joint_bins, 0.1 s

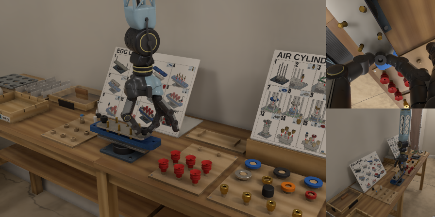R joints 8 72 -1 106 20 3 9, 602 -90 896, 0 0 -100, 79 -61 0, 19, tips 0 -23 176, 30 95 176, 0 19 178, -30 95 176. Torso joints 874. Base. Camera -279 -722 1381, 79 50 -36, 53 -85 -1

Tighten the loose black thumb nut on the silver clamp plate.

128 128 128 128 128 128 128 35 128 118 131 128 128 128 128 143 134 128 128 128 128 128 128 128
